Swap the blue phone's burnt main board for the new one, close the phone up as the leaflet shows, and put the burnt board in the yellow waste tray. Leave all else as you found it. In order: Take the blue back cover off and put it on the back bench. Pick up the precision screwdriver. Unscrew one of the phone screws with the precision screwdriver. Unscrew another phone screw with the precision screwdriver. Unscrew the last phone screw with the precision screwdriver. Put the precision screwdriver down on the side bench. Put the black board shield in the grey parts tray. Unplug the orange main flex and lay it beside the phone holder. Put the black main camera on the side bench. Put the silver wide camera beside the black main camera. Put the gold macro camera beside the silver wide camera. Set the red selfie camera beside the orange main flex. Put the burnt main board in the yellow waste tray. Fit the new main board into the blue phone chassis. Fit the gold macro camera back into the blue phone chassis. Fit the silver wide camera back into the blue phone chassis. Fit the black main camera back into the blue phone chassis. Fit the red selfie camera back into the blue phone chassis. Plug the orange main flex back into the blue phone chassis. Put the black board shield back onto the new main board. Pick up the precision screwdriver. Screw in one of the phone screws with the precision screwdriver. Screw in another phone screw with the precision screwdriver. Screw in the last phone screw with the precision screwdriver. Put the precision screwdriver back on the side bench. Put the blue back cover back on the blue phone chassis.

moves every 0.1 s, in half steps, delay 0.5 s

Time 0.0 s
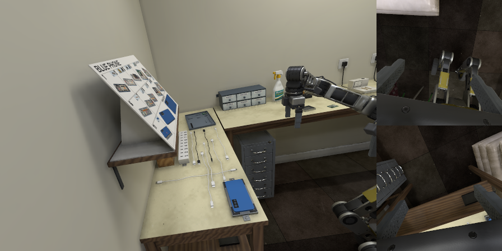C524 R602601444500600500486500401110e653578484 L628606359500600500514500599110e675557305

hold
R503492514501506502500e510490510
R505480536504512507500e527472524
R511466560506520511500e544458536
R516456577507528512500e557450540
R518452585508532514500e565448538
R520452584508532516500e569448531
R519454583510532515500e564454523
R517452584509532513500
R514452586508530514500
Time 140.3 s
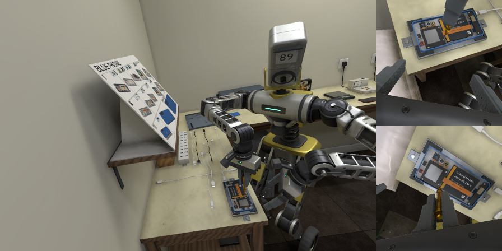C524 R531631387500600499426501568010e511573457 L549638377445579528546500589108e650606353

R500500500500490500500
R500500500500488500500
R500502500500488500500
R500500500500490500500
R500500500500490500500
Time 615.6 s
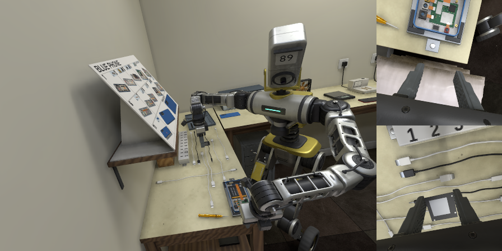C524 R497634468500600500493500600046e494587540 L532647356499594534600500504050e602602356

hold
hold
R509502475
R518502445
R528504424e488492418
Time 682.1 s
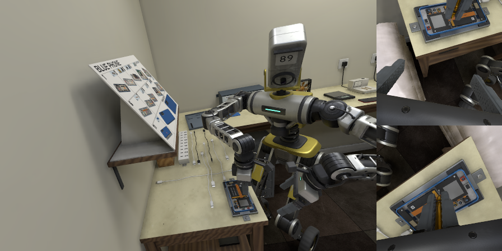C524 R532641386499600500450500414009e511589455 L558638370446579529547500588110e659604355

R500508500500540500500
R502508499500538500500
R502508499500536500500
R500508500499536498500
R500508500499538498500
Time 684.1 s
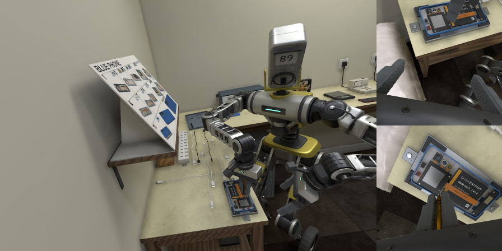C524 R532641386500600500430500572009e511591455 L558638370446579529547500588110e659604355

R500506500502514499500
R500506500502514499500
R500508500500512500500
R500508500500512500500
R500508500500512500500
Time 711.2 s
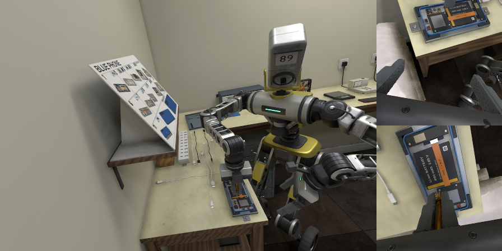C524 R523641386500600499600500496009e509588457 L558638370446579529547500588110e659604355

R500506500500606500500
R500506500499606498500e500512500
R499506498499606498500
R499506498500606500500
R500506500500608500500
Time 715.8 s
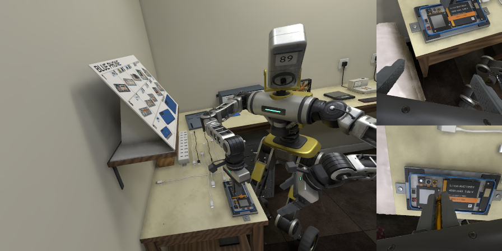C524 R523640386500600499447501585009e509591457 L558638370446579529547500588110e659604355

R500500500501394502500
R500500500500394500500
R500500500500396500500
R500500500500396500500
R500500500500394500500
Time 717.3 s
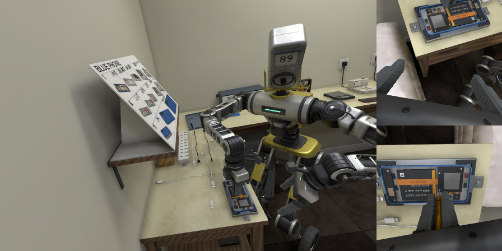C524 R523640386500600500544500410009e509589457 L558638370446579529547500588110e659604355

R500500500500440500500
R500500500501480502500
hold
R500500500500500500500
hold
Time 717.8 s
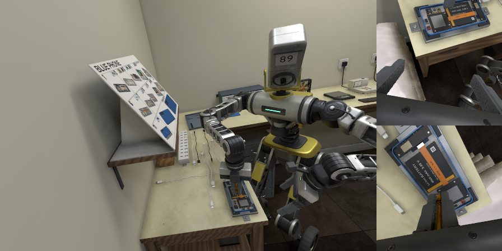C524 R523640386500600499600500493009e509588457 L558638370446579529547500588110e659604355

hold
hold
R499500498
hold
hold
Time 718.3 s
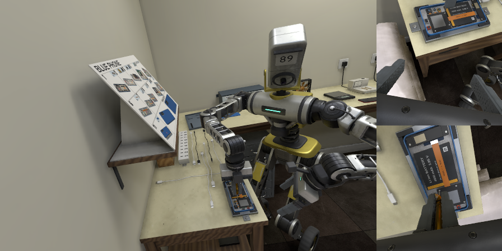C524 R523640386500600500600500497009e509588457 L558638370446579529547500588110e659604355

hold
hold
R502500499
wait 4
R500502500
R500504500
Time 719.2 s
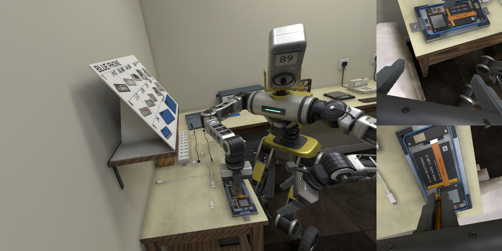C524 R523640386500600500600500497009e509588457 L558638370446579529547500588110e659604355

R500506500500508500500
R500506500500546500500
R498506501500586500500
R498506501500602500500
R500506500500606500500
R500506500499608498500
R500506500499608498500
R501506502499608498500e500512500
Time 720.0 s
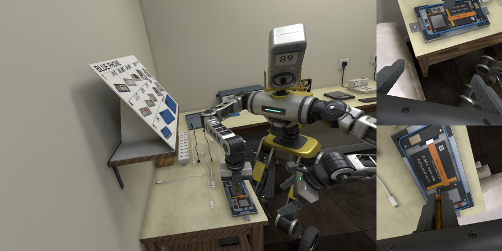C524 R523641386499600499596500473009e509588457 L558638370446579529547500588110e659604355

R500506500502608499500
R500506500502608499500
R500506500500608500500
R500506500499606498500
R500506500499606498500
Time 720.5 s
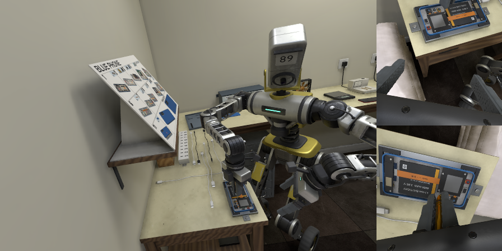C524 R523641386499600499528499404009e509589457 L558638370446579529547500588110e659604355

R500506500500608500500
R500506500500608500500
R500506500500608500500
R500506500500608500500
R502506499500606500500
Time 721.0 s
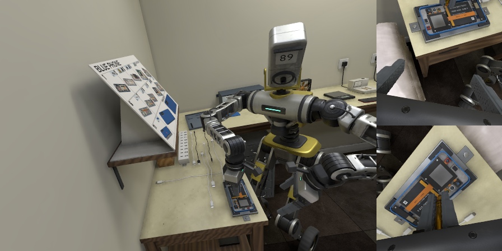C524 R523641386500600500433500426009e509590457 L558638370446579529547500588110e659604355

R502506499499606498500
R502506499499608498500
R502506499499608498500
R502506499500608500500
R500506500500602500500
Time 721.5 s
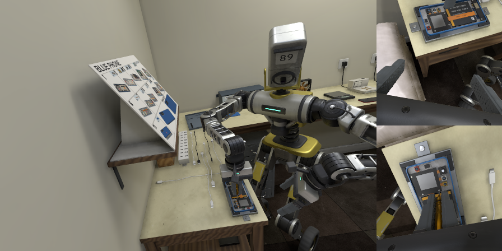C524 R523641386499600500404500529009e509590457 L558638370446579529547500588110e659604355

R500506500499578498500
R500506500499552498500
R500506500500538500500
R500506500500536500500
R499506498500536500500
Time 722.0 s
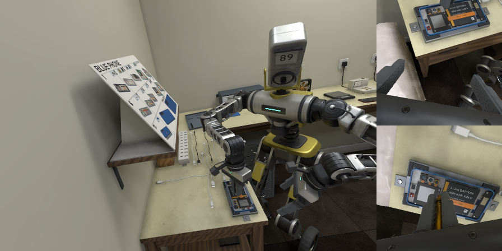C524 R523641386499600500465500594009e509591457 L558638370446579529547500588110e659604355

R500506500502536499500
R500506500500538500500
R500504500500538500500
R500504500500536500500
R500504500500536500500
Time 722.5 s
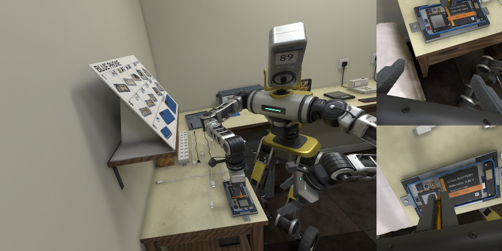C524 R523641386500600499511501599009e509592457 L558638370446579529547500588110e659604355

R500504500499536498500
R500506500499536498500
R500506500500536500500
R500506500500536500500
R500506500502538499500
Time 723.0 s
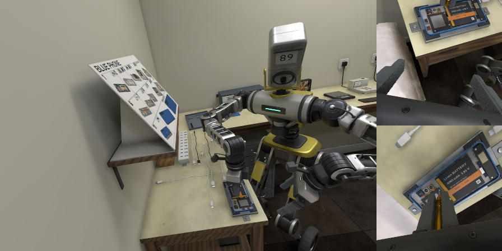C524 R523641386499600499544501590009e509592457 L558638370446579529547500588110e659604355

R502504499502538499500
R502506499500536500500
R500506500500534500500
R500506500499522498500
hold
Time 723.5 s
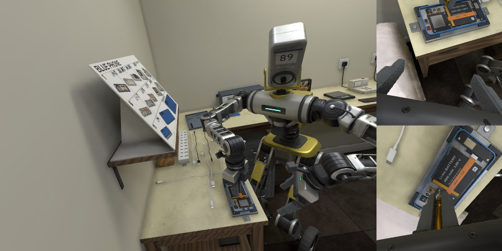C524 R523641386500600499572501569009e509592457 L558638370446579529547500588110e659604355

hold
R500502500
R500500500
R500498500
R500498500500492500500
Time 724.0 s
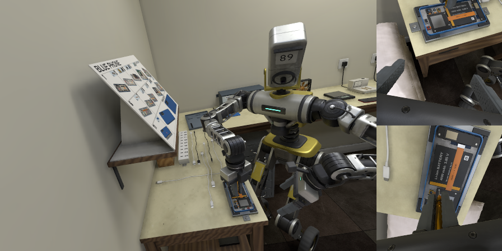C524 R524641386500600499588501547009e509593457 L558638370446579529547500588110e659604355

R500498500500456500500
R500498500501416502500e502502499
R500498500501400502500
R500500500500396500500
R499500498500396500500
R500502500500396500500
R500500500500396500500
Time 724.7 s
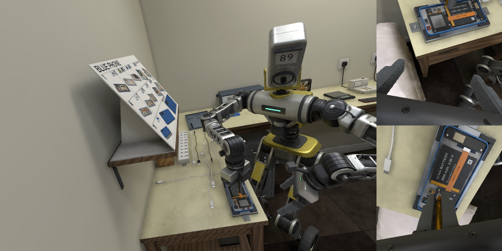C524 R523640386500600500568500574009e510593457 L558638370446579529547500588110e659604355

R498500501500404500500
R500500500500440500500
hold
hold
R500500500500500500500
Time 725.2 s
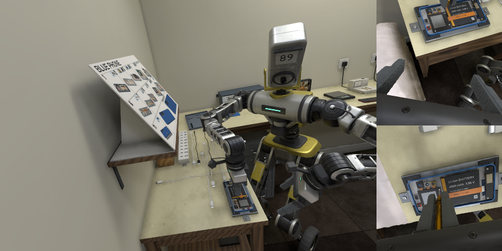C524 R523640386500600500466500594009e510591457 L558638370446579529547500588110e659604355

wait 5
R498500501
hold
hold
hold
R500502500
R500504500
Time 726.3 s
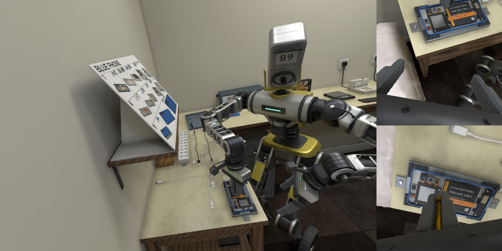C524 R523640386500600500450500587009e509591457 L558638370446579529547500588110e659604355

R501506502
R501506502500502500500
R500506500500514500500
R500506500500530500500
R500506500500536500500
R500506500500534500500
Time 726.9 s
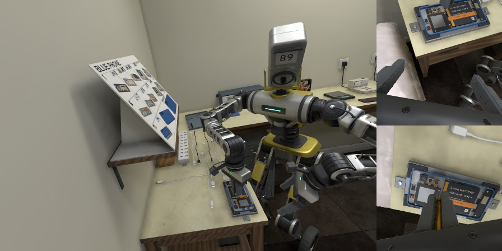C524 R523641386500600500450500587009e509591457 L558638370446579529547500588110e659604355

R500506500500526500500
R500506500502518499500
R500506500502514499500
R500506500500512500500
R500506500500512500500
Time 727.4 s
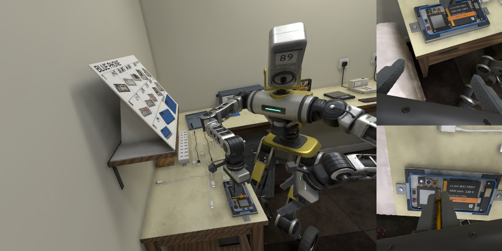C524 R523641386500600499473501596009e509591457 L558638370446579529547500588110e659604355

R500506500500512500500
R501506502500512500500
R501506502500512500500
R500506500502512499500
R500506500502512499500
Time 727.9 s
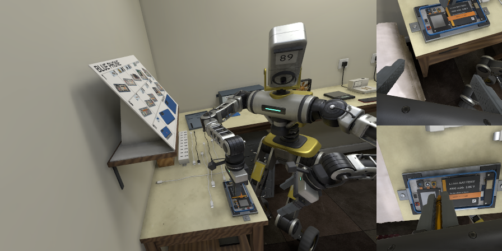C524 R523641386500600499486501599009e509592457 L558638370446579529547500588110e659604355

R500506500500514500500
R500506500500512500500
R500506500500512500500
R500506500500512500500
R501506502500512500500
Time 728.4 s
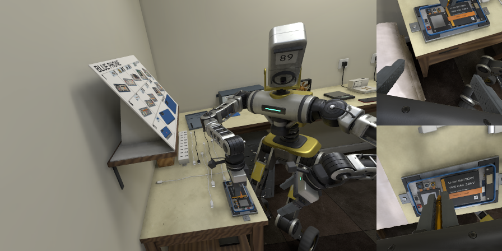C524 R523641386500600500498500600009e509592457 L558638370446579529547500588110e659604355

R501506502502512499500
R500506500502512499500
R500506500500514500500
R500506500500524500500
R500506500500532500500
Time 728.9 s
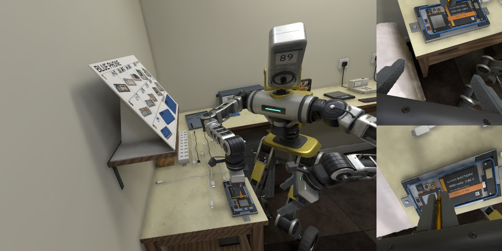C524 R523641386499600499509501600009e509592457 L558638370446579529547500588110e659604355

R500506500500526500500
R500506500501516497500
R500506500501512497500
R501506502500512500500
R501506502500512500500
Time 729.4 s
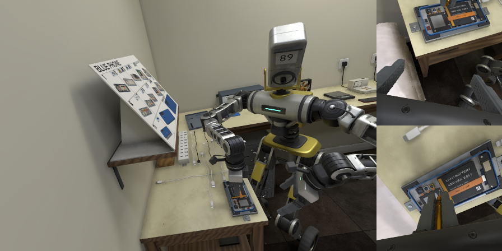C524 R523641386499600499528501596009e509592457 L558638370446579529547500588110e659604355

R501506502500514500500
R500506500502524499500
R500506500502532499500
R500506500500536500500
R500506500500536500500
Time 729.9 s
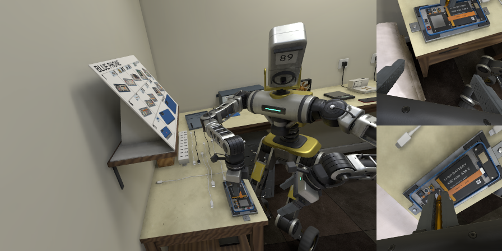C524 R523641386500600499540501591009e509592457 L558638370446579529547500588110e659604355

R500506500500526500500
R500506500500516500500
R498506501500514500500
R498506501502514499500
R498506501502512499500
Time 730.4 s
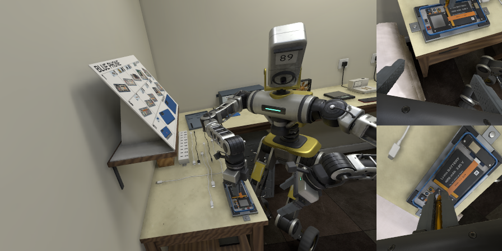C524 R523641386500600499565501576009e509592457 L558638370446579529547500588110e659604355

R500506500500514500500
R500506500500522500500
R500506500500528500500
R500506500500520500500
R500506500500508500500
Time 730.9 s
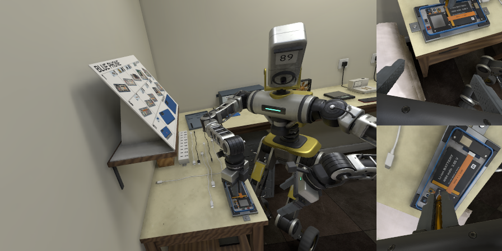C524 R523641386500600499574500567009e509593457 L558638370446579529547500588110e659604355

hold
hold
R500504500
R500500500
hold
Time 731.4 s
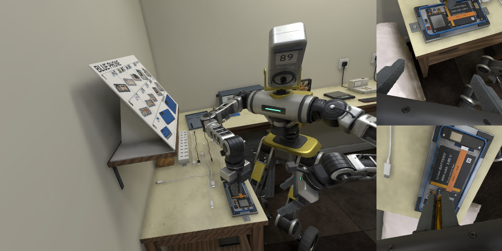C524 R523641386500600499585501553009e509593457 L558638370446579529547500588110e659604355

R501498502500494500500
R501496502500466500500
R500498500500436500500
R499500498501424502500
R500500500501420502500
R500498500500420500500
R500498500500426500500
R500500500500454500500
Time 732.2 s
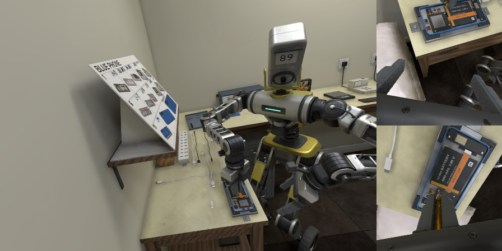C524 R523640386500600499563501578009e509592457 L558638370446579529547500588110e659604355

hold
hold
hold
hold
hold
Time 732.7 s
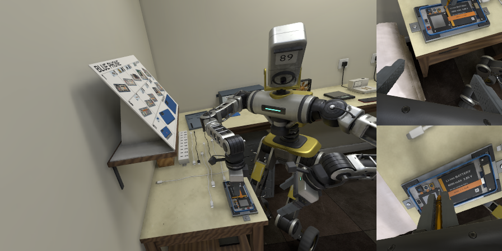C524 R523640386500600499509501600009e509591457 L558638370446579529547500588110e659604355

hold
R499500498
hold
hold
hold
R502502499
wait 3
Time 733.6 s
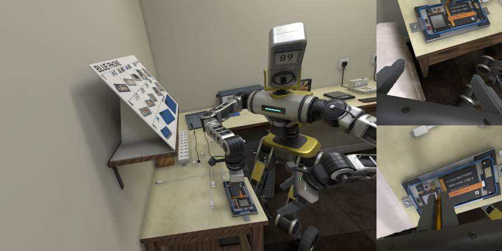C524 R523640386500600499509501600009e509591457 L558638370446579529547500588110e659604355

hold
R500502500
R500506500
R500508500500502500500
R500508500500516500500
R500508500500530500500
R501508502500534500500
R501508502502534499500
R501508502502528499500
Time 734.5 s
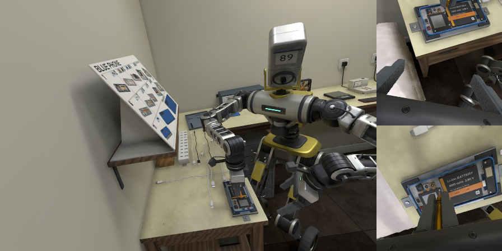C524 R523641386500600499509501600009e509591457 L558638370446579529547500588110e659604355

R500508500502518499500
R498508501500512500500
R500500500500500500500
hold
hold
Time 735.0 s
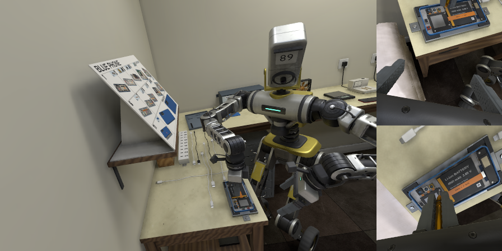C524 R523641386500600499535501594009e509592457 L558638370446579529547500588110e659604355

hold
hold
R500500500500498500500
R500498500500484500500
R500494500500470500500
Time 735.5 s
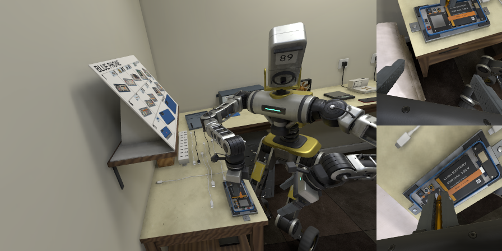C524 R523641386499600499539501592009e509592457 L558638370446579529547500588110e659604355

R499496498500464500500
R501498497500462500500
R504500498500462500500
R504500498500464500500
R504498495500464500500
R504498495500464500500
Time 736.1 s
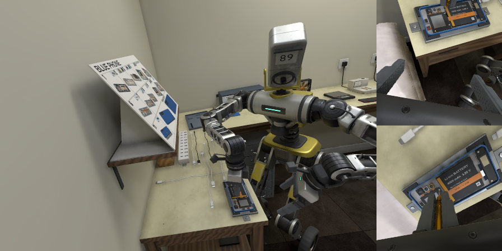C524 R524640386500600499525501597009e509591457 L558638370446579529547500588110e659604355

R506500494500464500500
R508500494500464500500
R509500491500464500500
R509500491500464500500
R507500492500462500500
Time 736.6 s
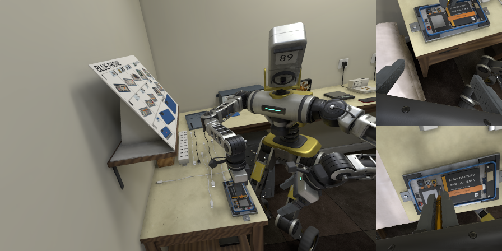C524 R524640385500600499488501599009e510590456 L558638370446579529547500588110e659604355

R509500491500462500500
R511500492500464500500
R510500493498464501500
R509500491498464501500
R510500490501464502500
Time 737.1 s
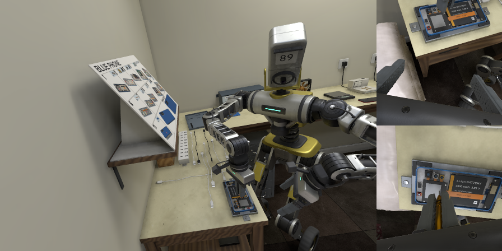C524 R527640383500600500455500589009e513590454 L558638370446579529547500588110e659604355

R511500492501464502500
R510500493500464500500
R508500494500462500500
R510498493500462500500
R510500493500464500500
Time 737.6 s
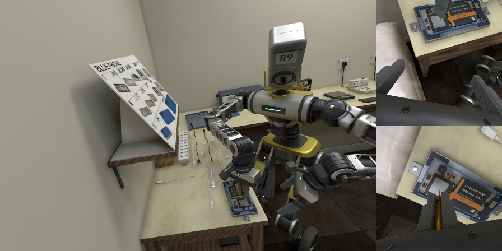C524 R529640381500600499426500567009e516589451 L558638370446579529547500588110e659604355

R508500494500464500500
R506500494500464500500
R504502495500464500500
R504502495500464500500
R504500495500464500500
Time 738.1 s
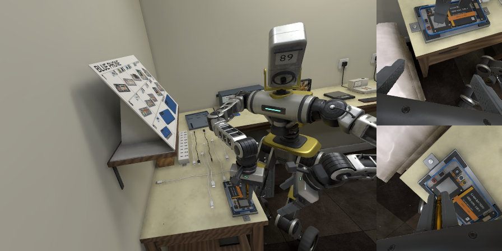C524 R532640379500600499407500537009e518589449 L558638370446579529547500588110e659604355

R504500498500464500500
R502502499500466500500
R500500500500478500500
R500500500
hold
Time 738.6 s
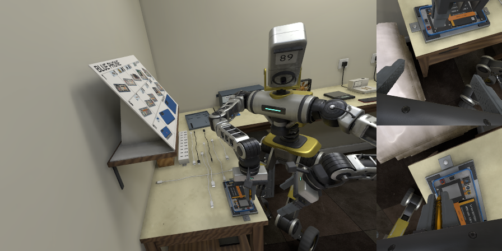C524 R534640377500600500400500499009e520589448 L558638370446579529547500588110e659604355

hold
hold
R500502500
R502504499
R502506499500508500500
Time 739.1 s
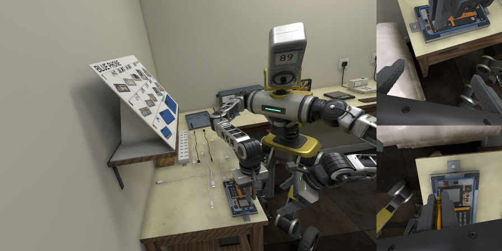C524 R534640377500600499402499482009e520589448 L558638370446579529547500588110e659604355

R502506499500544500500
R502506499500582500500
R500506500499600498500
R500506500499602498500
R500506500499602498500
R501504497500604500500
R501504497500604500500
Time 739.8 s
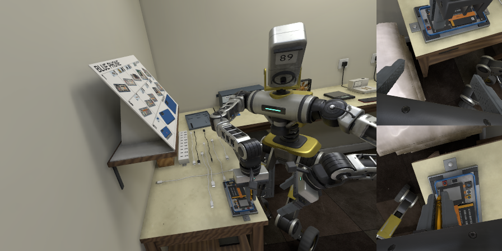C524 R534640377499600500403499524009e520589448 L558638370446579529547500588110e659604355

R500504500500604500500
R500504500499604498500e500512500
R501504502499604498500
R501504502500604500500
R501504502500604500500
